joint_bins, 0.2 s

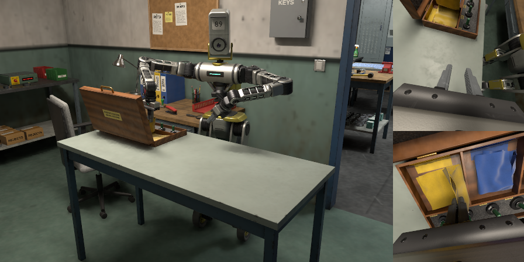R joints 109 54 -124 106 94 -73 58, 426 -279 114, -1 -7 -100, -16 -98 7, 2. L joints 83 58 -92 108 123 -57 -64, 396 115 159, -12 -70 -71, -99 16 0, 30. Torso joints 464. Base. Camera 2037 950 680, -83 -47 -30, -49 87 -1

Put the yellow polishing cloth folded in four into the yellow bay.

124 105 126 123 124 118 146 0 128 128 128 128 128 128 128 70 128 128 128 128
